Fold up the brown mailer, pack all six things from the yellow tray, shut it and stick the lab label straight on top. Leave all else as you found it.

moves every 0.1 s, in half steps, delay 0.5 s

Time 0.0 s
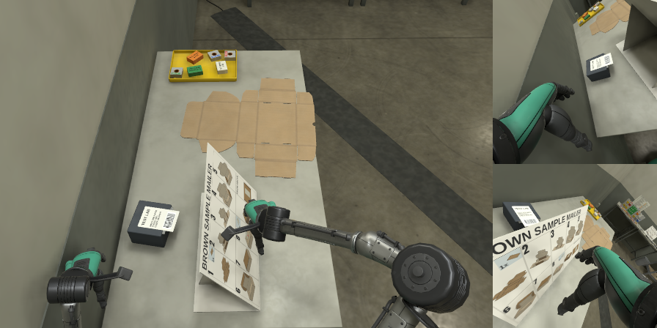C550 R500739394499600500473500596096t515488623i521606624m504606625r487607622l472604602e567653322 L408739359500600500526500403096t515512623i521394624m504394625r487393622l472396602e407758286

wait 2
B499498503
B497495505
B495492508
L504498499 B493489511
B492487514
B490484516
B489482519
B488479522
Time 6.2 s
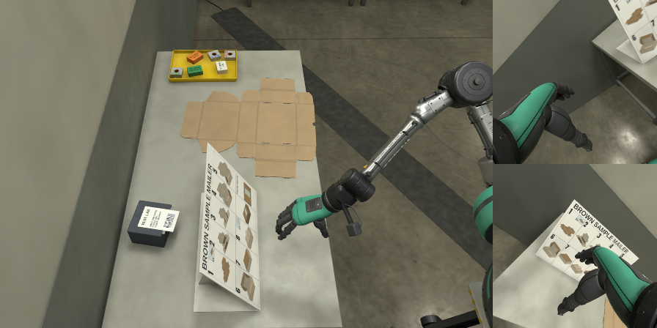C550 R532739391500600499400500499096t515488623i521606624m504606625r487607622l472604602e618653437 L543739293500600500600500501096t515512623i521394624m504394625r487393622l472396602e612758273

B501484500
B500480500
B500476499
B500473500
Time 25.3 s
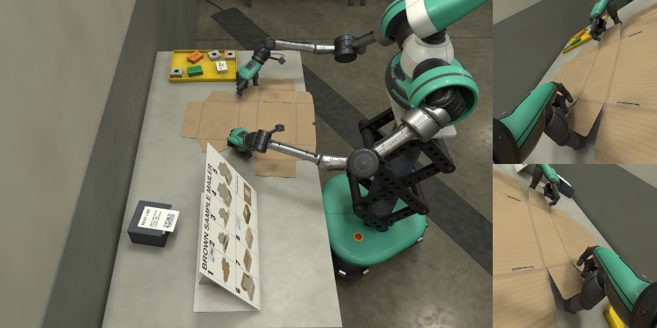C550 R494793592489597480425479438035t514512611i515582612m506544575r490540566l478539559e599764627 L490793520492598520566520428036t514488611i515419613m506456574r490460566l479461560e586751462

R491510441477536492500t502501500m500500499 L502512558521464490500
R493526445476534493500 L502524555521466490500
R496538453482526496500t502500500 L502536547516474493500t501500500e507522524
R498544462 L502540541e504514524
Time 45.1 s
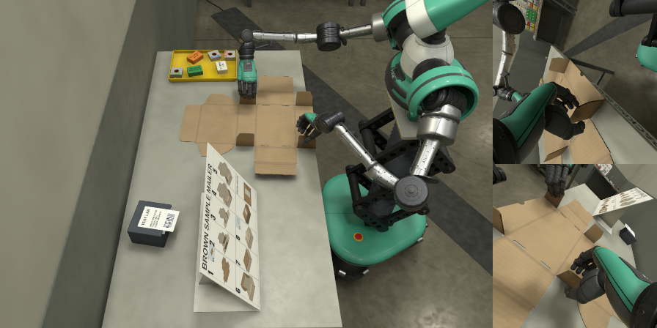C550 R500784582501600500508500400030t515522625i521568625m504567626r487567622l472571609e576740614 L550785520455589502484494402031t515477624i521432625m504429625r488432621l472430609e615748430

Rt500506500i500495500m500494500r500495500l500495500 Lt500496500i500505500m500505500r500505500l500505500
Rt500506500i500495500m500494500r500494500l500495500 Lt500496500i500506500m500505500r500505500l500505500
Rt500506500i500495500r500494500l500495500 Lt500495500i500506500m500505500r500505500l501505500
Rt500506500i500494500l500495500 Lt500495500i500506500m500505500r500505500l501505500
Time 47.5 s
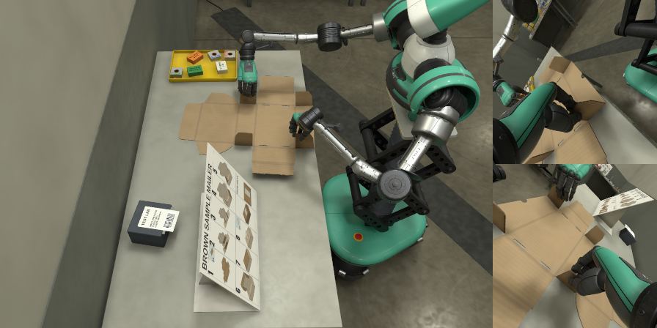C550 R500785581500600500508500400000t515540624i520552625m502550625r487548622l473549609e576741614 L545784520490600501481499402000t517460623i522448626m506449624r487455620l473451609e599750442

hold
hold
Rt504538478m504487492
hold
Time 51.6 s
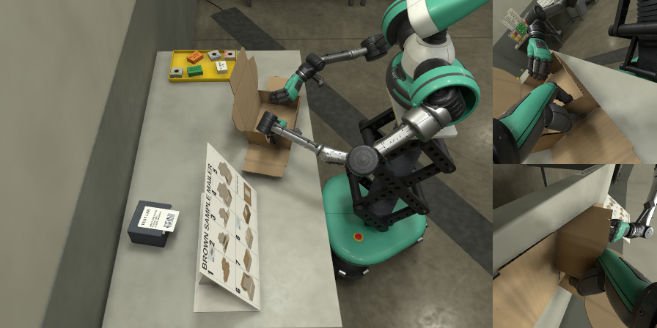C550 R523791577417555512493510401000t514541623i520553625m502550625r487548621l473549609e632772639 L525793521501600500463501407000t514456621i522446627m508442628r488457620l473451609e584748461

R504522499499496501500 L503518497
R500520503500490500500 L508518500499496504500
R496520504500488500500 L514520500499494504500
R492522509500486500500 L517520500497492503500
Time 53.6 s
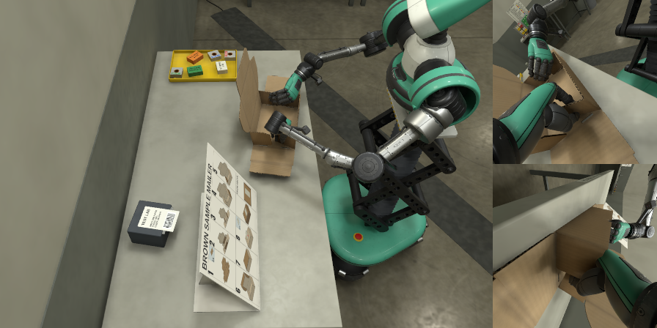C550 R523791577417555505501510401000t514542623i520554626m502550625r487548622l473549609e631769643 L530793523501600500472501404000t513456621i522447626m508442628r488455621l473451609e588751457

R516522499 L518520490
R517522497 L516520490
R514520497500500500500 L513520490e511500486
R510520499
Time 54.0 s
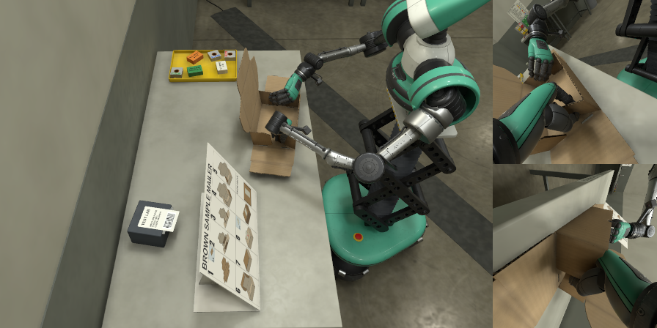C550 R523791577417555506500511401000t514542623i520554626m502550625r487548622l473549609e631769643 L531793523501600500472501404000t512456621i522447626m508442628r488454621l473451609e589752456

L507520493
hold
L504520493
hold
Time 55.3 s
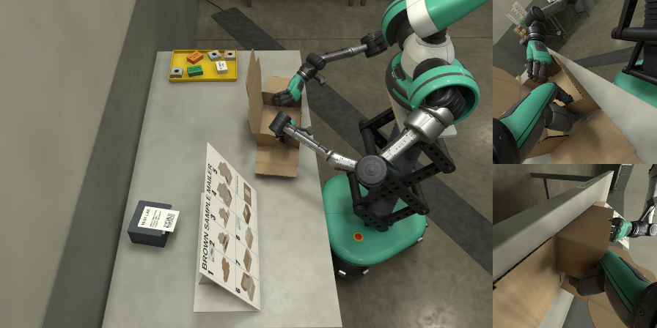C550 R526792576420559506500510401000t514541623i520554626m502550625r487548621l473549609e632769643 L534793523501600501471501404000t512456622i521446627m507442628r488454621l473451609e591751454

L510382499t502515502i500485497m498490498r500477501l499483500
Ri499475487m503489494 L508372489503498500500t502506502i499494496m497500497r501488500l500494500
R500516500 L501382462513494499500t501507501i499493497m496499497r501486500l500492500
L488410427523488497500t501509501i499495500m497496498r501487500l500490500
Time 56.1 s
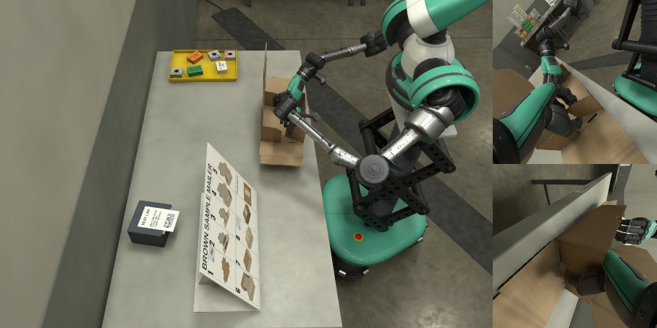C550 R527793576422562505501509400000t516541623i521554626m506550625r487546621l473549609e632768643 L537770520500600501471501404022t514469624i521432624m506433626r488435621l472437609e590745448

L451566401558466496500t500518500i500483500m500484500r500486500l500486496
L452602441554468494500t500514500i500489501m500486500r500486500l500489495
L460608478542474494500m500492500l500494497
L473586499528482497500t500502500i500497500
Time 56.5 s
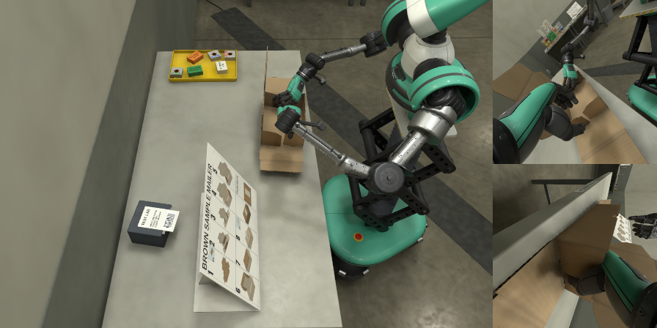C550 R527794575422562506501510400000t517541623i521554626m508550625r487546621l473549609e631769643 L532759499500597526484525405052t515487624i521420625m504419625r488418621l472418610e600744436

L487550504l501500500
hold
hold
hold
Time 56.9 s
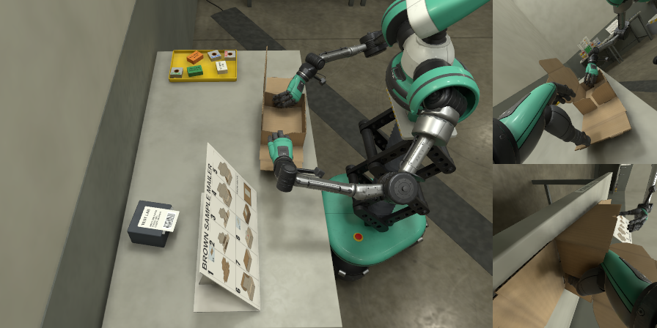C550 R527794575422562506501510400000t516542623i520554626m505550625r487546621l473549609e631769643 L523774483493578562506563422094t515509624i521400626m504398625r487398622l472399604e606752439

hold
hold
L494502503
hold
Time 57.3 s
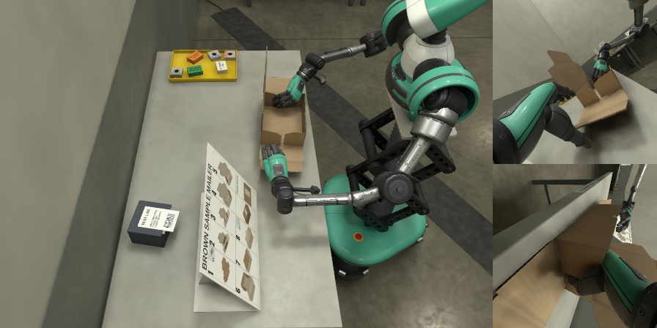C550 R527794575422562506501510400000t516542623i520554626m505550625r487546621l473549609e631769643 L521780483491574566509567426095t515509624i521399626m504398625r487397621l473399604e606755441

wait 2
R500514500 L510500499500498500500
R499514499 L518500496500496500500
R497514497 L523500494500494500500
R497512497 L518500496500494500500
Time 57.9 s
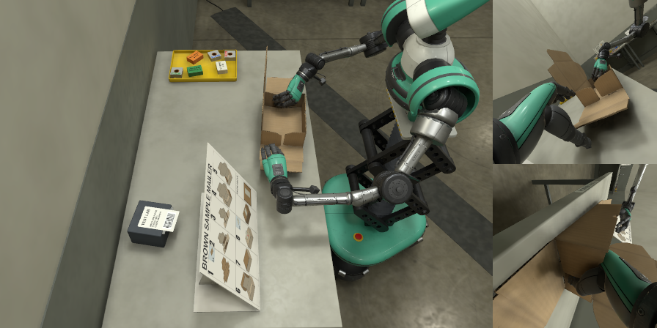C550 R527794575422562506501510400000t516542623i520554626m505550625r487546621l473549609e631769643 L521780484491575566510567426095t515509624i521399626m504398625r487397621l473399604e605755441

L513500499
R497512500 L503500500501498499500
hold
hold
hold
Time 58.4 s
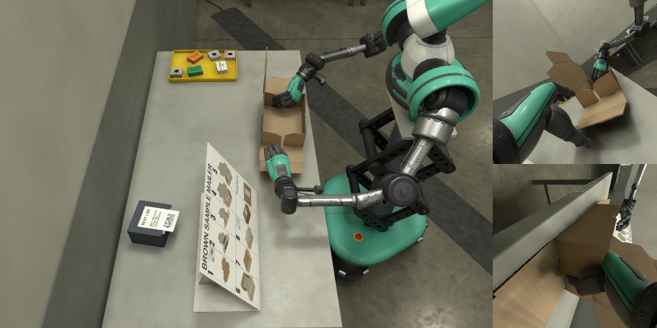C550 R527794575422562506501510401000t516542623i520554626m505550625r487546621l473549609e631769642 L525780483489575565512566426095t515509624i521399626m504398625r487397621l473399604e611756438

R499514501499500501500t503537477i499476487r502496498 L501524507
R499514499 L501544513
R499514499499500504500 L500546520
R499514499i498477488r500497499 L499530521e500506506
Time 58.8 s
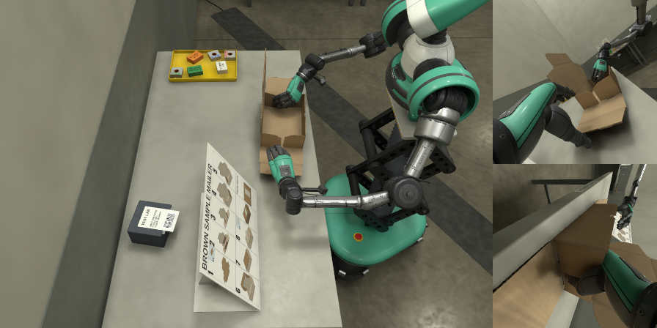C550 R527794574422562506501510401000t516542623i520555626m505550625r487546621l473549609e631769642 L525780483488574566513567427095t515509624i521399626m504398625r487397621l473399604e612757438

R500516500500498503500 L499516516
hold
Rr501495497
hold
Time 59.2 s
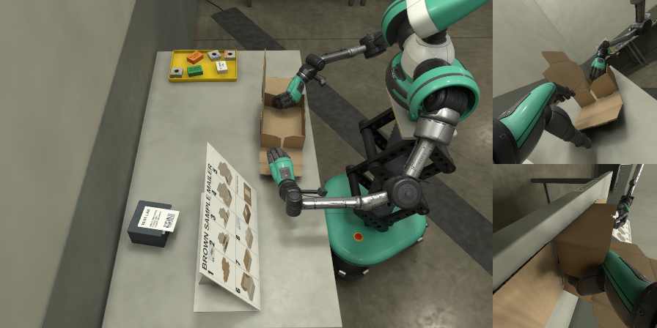C550 R527793574421561506500510400000t517542623i521555626m505551625r488547621l473549609e631770642 L526786485489574566513567427095t515509624i521399626m504398625r487397621l473399604e612759440

hold
L503502523504506501500
L504500544507512501500t501501500
L507500558508514500500
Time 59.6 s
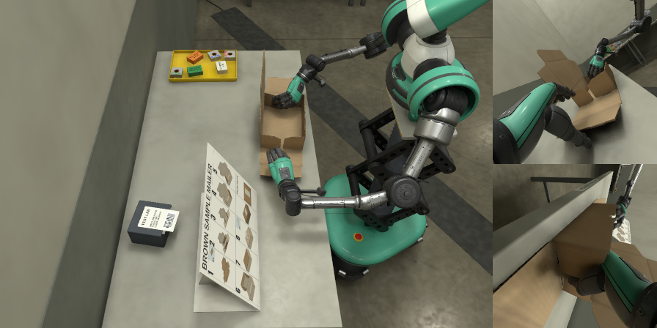C550 R527793574420560506500510401000t517542623i522555626m505551625r488547621l473549609e631770642 L526787486488575566513567427094t515508624i521399626m504398625r487397621l473399604e612759440

L506500559507510501500
L504500555507508501500t501499500
L503498548506506500500t501499500
L500492540504506499500
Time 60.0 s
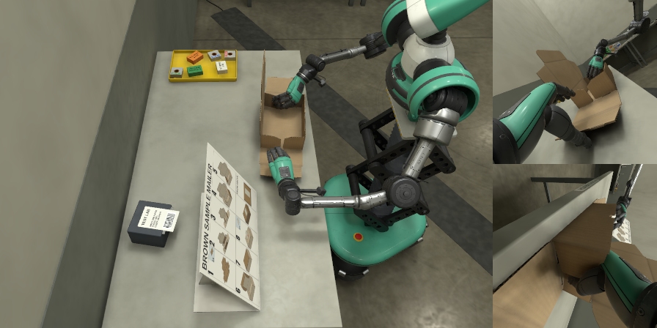C550 R527793574421560506500510401000t517542623i522555626m505551625r488547621l473549609e631770642 L527787490490573567510568427095t514509624i521399626m504398625r487397621l473399604e612760441

L500482534503506500500t500499500
L502474524
L501468518500504500500
L501466516503504500500t500495501
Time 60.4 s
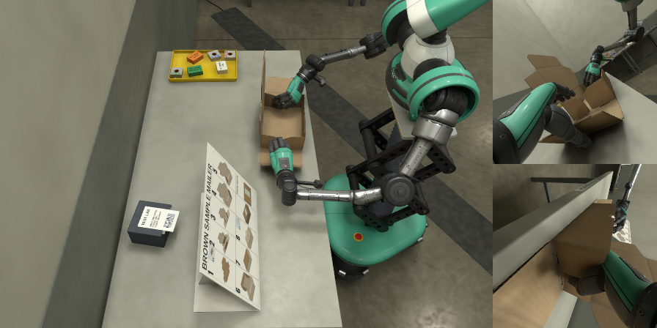C550 R527793574421560506500510401000t517542623i522555626m505551625r488547621l473549609e631770642 L528787500494570571505571430095t515509624i521399626m504398625r487397621l473399604e610762445

L500466517506506500500t501493502
L500468520506508500500t501491502
L500468525506510500500e483494506
L503470531511510500500e484496510
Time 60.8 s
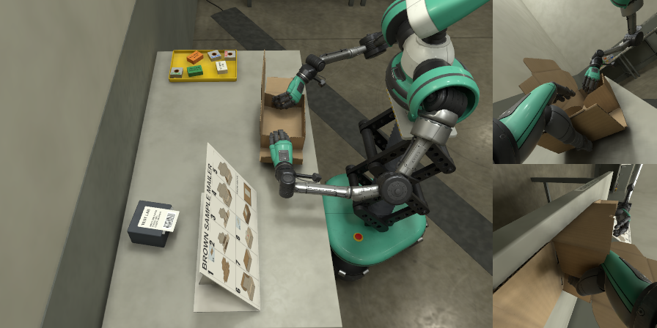C550 R527793574421560506500510401000t517542623i522555626m505551625r488547621l473549609e631770642 L529782505497570571503571430096t515513622i521399626m504398625r487397621l473399604e609762446

L502474535516510499500e486504517
L503480540518510499500
L503488542518510499500t500496501
L503494545518506499500
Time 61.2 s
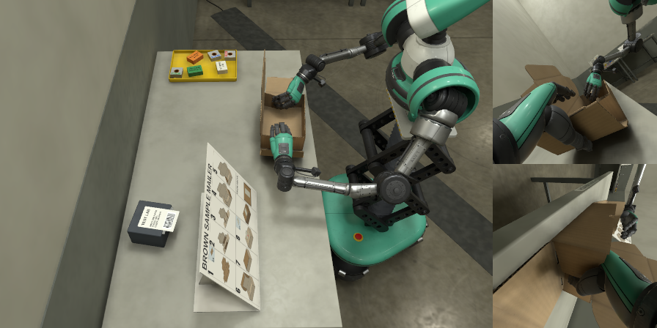C550 R527793574421560506500510401000t517542623i522555626m505551625r488547621l473549609e631770642 L529775508500568573499573432096t515510623i521399626m504398625r487397621l473399604e607761446

L502500547518502499500
L502504533
L499502510503500500500t500496502i500499500m500503500r500503500l499498499
L494496472489500500500t500498501i500501500m500505500r500505500l499499500
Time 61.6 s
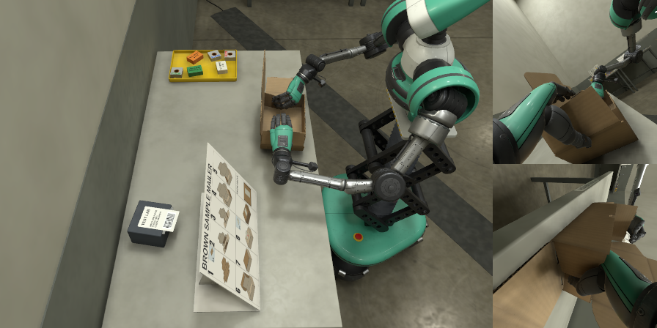C550 R527793574421561506500510401000t517542623i522555626m505551625r488547621l473549609e631770642 L530771515506560580495580440093t515507624i521399626m504398625r487397621l473399604e604762450

L493490439477498500500t500501500
L494486407470486502500t500503499i500503499
L501488388467474502500t500498500i500500501m501500500r500503500l501505503e549462416
L507494383473466499500t500492501i500502500m500502500r500500501l501504502e569462413
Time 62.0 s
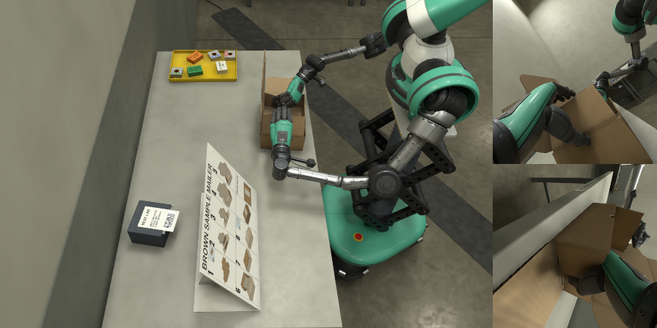C550 R527793574421561506500510401000t517542623i522555626m505551625r488547621l473549609e631770642 L531770521507554584495584446091t515505625i521399626m504399625r487398621l473399604e604765454

L509496385480462497500t500490501i500503501m500503500r500499500l500502501
L508506390490462499500t500501500i500501500m500499500r500499500
L504516397497466500500t500505499m500498500
L500538418500478500500i500499499
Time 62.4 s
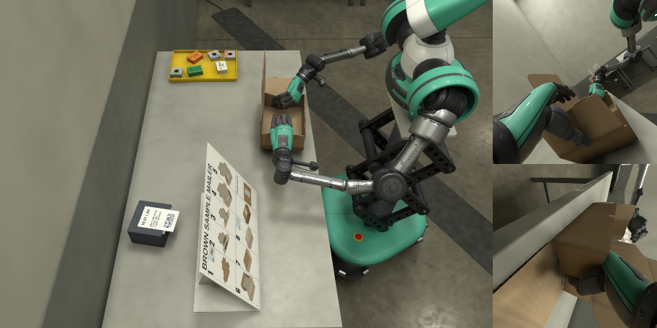C550 R527793574421561506500510401000t517542623i522555626m505551625r488547621l473549609e631770642 L530769504500568573500573432088t515506625i521402626m504403625r487403621l472400605e608759443

L496558445
L497572483e497514511
L499568518500502500500
L500544557503510500500
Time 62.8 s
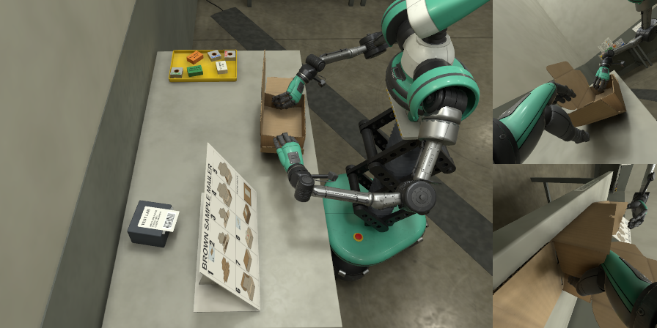C550 R527793574421561506500510401000t517542623i522555626m505551625r488547621l473549609e631770642 L531770481483574564519567428084t515502625i521403626m504403625r487402622l472402606e623754431

Rt502537477m500486492r502494497 L499516583507520501500
L495490593510526501500
Rm500487493r501495498 L495478591513528501500t500497500i500503500m500503500r500502500l500501501
Rm501490495r500497498 L493476586514528503500m500501500r500503500l500502501
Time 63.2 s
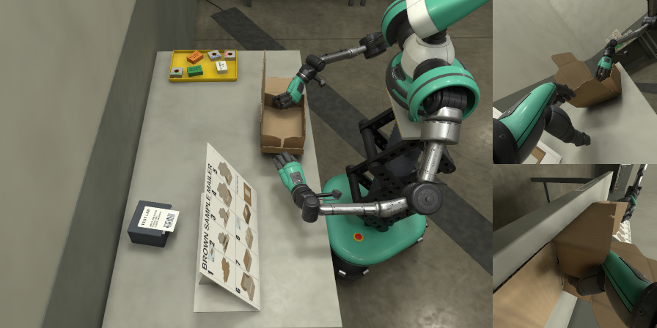C550 R527793574421561506500510401000t517542623i522555626m505551625r488547621l473549609e631770642 L531782476480574564521567429086t515504624i521403625m504403625r487402622l472402606e624756432

Rm501488493r500496498 L493478583514528503500t500492501i500505501m500502500r500507500l500506502
L492484582508526500500t500486501i500507501m500504500r500507500l500505502e446502540
Rm502493497r501495497 L493488578501524499500t500489501
L496496575493516499500t500489500i500505500m500505500r500503500l500502501
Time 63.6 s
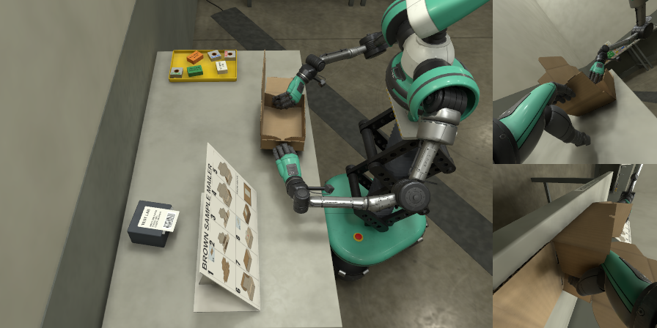C550 R527793574421561506500510401000t517542623i522555626m504550625r489547621l473549609e631770642 L531782493490570571510572431084t515503624i521404625m504403625r487403622l472402606e617761440

L500502571484508501500t500495500i500503500m500504500r500504500l500504501
Rt502536478m502491496 L502514558473502502500t500493499i500505500m500505500r500504500l500505501
L500526542466500503500t500496499i500504500m500505500r500505500l500506500
L499536524467500502500t500492498i500508499m500507499r500507500l500506500
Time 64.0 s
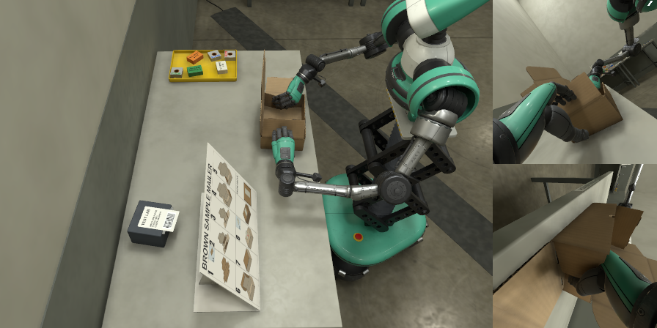C550 R527794574421561506500510401000t516542623i522555626m502550625r488547621l473549609e631770642 L531778509504565576497576435066t515490626i520412626m504407625r487410622l472408608e606762448

L497542511475500503500m500506500r500507500l500506500
L497542503484500501500t500499500i500502500m500503500
L499538499492500500500i500501500
L499526493t500497500i500505500m500504500r500503500l500502500
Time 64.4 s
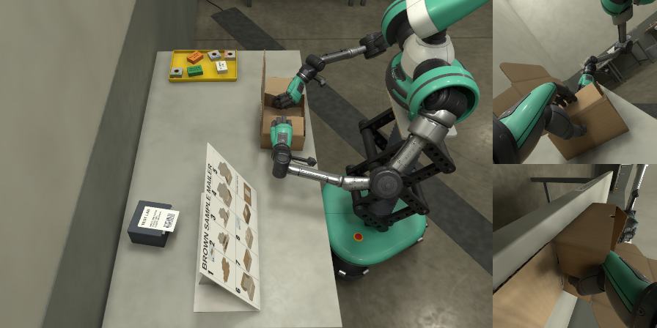C550 R527793574421561506500510401000t516542622i522555626m502550626r488547621l473549609e631770642 L531781520506576565493565424053t515483625i521417626m504413625r488415622l472414609e603761450

L499516487r500501500l500505500
L499506484t500495500i500507500m500504500r500501500
L499502484t500494499i500507499m500504499r500501500l500505500
L499500487t500494499i500508499m500505499
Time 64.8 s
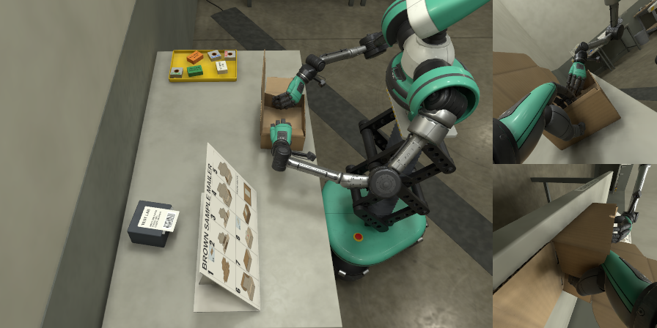C550 R527794574421561506500510401000t516542622i522555626m502550626r488547621l473549609e631770642 L531787520505584555492555417047t515482624i521420626m504419625r488421622l472420609e602760450

Ri497475487m503491494r501495498 Lt501494499i500510499m500506500l501503500
Lt501494499i500510499m500506500r500502500l501501500
Lt501494499i500511498m500507499
Rt501536478m502488493 Lt500492498i500511498m500507498r500502500l500501500
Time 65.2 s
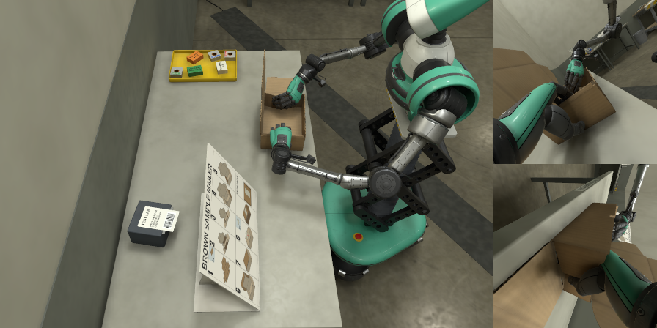C550 R527794574421561506500510401000t516542622i522555626m502550626r488547621l473549609e631770642 L531789518505584554492554417039t515476624i521422626m504422625r487422622l472425609e602761450

Lt500492498i500511498m500507498r500502499
Li500510498r500502499
Lt500494498m500505499r500502500
Li500509498
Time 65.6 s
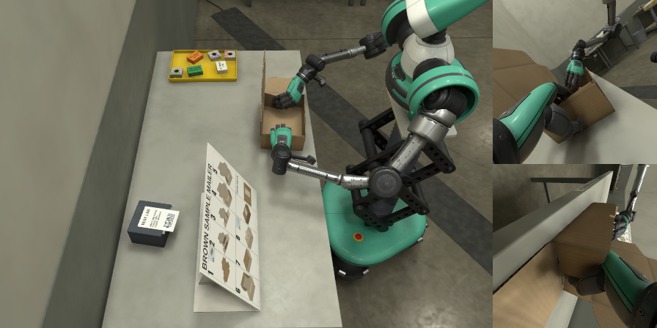C550 R527794574421561506500510401000t516543622i521555626m503551625r488548621l473549609e631770642 L531789518505584554492554416029t516470623i521426626m504426626r488424622l473426609e602760450

hold
Lt500494499m500505499r500502500
Li499509498
R499514501 L497502497496498501500t501486495i499513497m500507498r500503500l500501500
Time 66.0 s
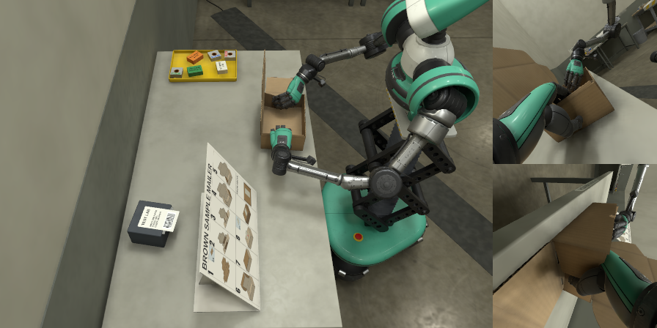C550 R527794574421561506500510401000t516543622i521555626m504551625r488547621l473549609e631770642 L531789518505584554492554416022t516467622i521430625m504430625r488427621l472427609e602760450

L496506501487498501500t501484495i499514497
R496514501 L496510504482500501500t502483494i500515496m500508498r500503499l500501500
L496514504480500500500t502483494r500503499l500501500
R493512501 L494518503483500500500t502481493i499515496m500507498e491488494
L496522501486500500500m501506498r500502500l500502500
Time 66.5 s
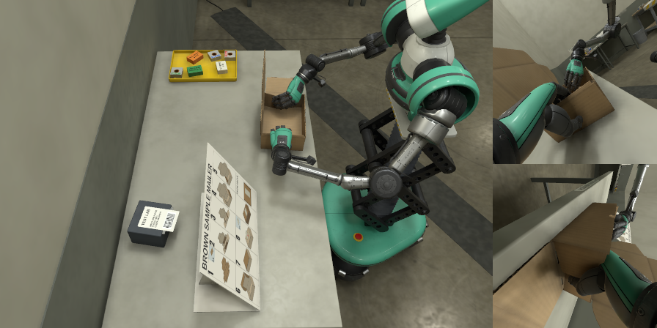C550 R527794574421561506500510401000t516543622i521555626m504551625r488547621l473549609e631770642 L531789518505585553492553416020t516466622i521431625m504431625r488429621l472427609e602760449

L497520503492500500500t501482493i499514496m501507498
R494512503 Li500514496r500502500
L499518504507500499500t500493498i500506499m500503500r500501500
L497520503520500497500t500501500i500499500m499499500r500499500l500499500
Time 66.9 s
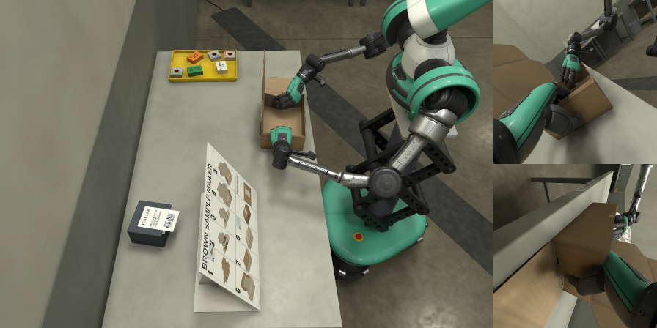C550 R526793573421561506500510401000t516543622i521555626m504551625r488547621l473549609e631770642 L531790517504590542492543410012t516462621i521435624m504435624r488432621l472429609e601758448

Rt500535479m501487493r501494497 L499526501530500496500r500498500
L499530501535500496500
Rm501485491 L497536500534498494500m500501500
Rm499482489 L497542500528498494500t499505503i500503500m500500501r500499501l500501500
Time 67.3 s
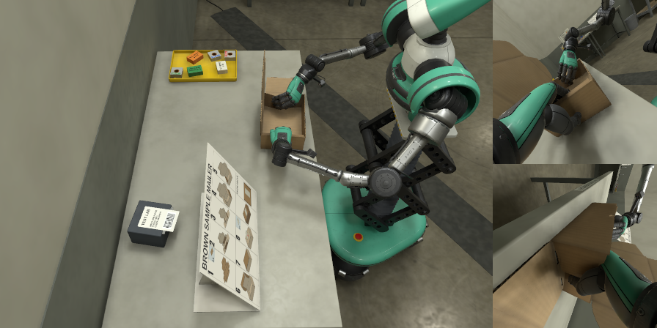C550 R526793573421561506500510401000t516543622i521556626m504551625r488547621l473549609e631770642 L530791517503591541492541409008t517459620i521437625m505436624r488434621l472430609e601757448

Rm500484490 L499548499520498494500t500495500i500508498m501503499l500502500
Rm502488493r502493497 L500552497t501481495i499516497m501507498r500503499l500503500
L500552497t503467487i499524494m501512496r500506498
Rm502489494r501494497 L501552499500496494500t504463482i499527492m500514495
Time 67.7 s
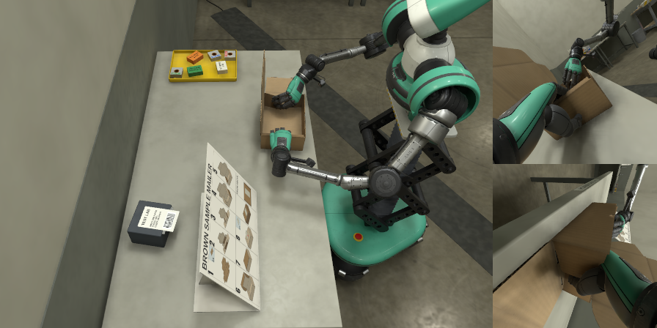C550 R526793574420560506500510400000t516543622i521555626m506551626r488547621l473549609e631770642 L530792518505581558491558419020t516466621i521430625m504432625r487431621l472424609e602761451

Rm503492496 L500550500496498496500t504463482
R492504497500500500500 L492506497501500499500i499524494r501504499
Rm503491495r502493496 Lt504465483r501503500
Rm502488493r502492496
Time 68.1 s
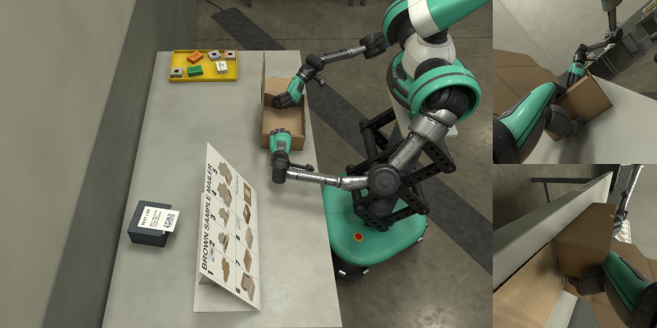C550 R526793574421561506500510401000t516543622i521555626m501550625r488547622l473549609e630770641 L530792518504578562491562422024t516469622i521428624m504431625r487430621l472420608e602762453

L497508500t504464482i500516496m500504499r500502500l500503500
Rm503490494r501494497
R499508501m503491495r502493496 Lm500504498r500502500
Rm503489494r502492496
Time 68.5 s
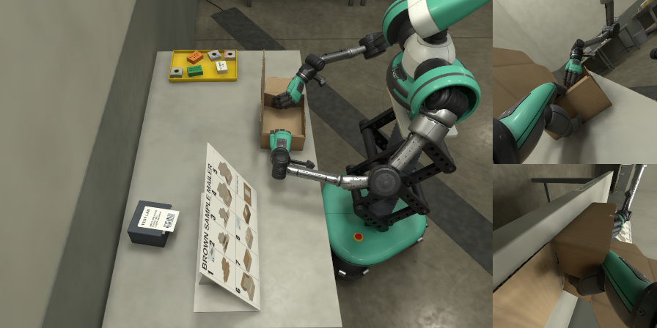C550 R526793574421561506500510401000t516543622i521555626m503551626r488547622l473549609e630770641 L530792518504582557491557418014t516467622i521437622m504439623r488436620l472424609e602761452

Rm502487492r502493496 L499516499
R500512500m501485491r501494497 L500528497514498494500t504463481r500503500
R500514500 L501536496514496494500
R499516501m502488493 L501542496510498496500t504464482i499518495r500504499l500504500
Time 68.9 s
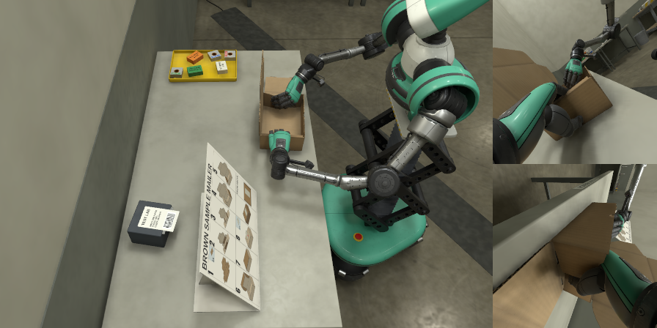C550 R526793574421561506500510401000t516543622i521555626m503551626r488547622l473549609e630770641 L529792518504582557491557419014t516467623i521437623m504439623r488437620l472425609e602761452

R499518501 L500544497503498497500
Rm501485491r502493496 L500546497492498497500
Rt500535479m500484490 L500544500486498497500
L501544501480500497500
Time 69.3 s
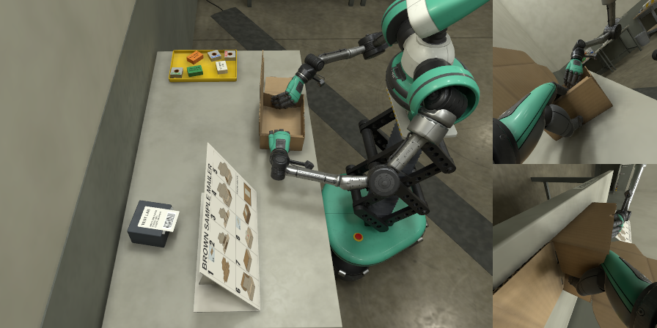C550 R526793574421561506500510401000t516543622i521555626m504551626r488547622l473549609e630770641 L530792518504581558492558419015t516467622i522435623m504439623r488438621l473423608e602762452

Rm501487492r500495497 L500540503480500497500
L500536503482500499500t504470483l500504501
L500530503487500499500
Rm500484490r502493497 L501526504492500497500
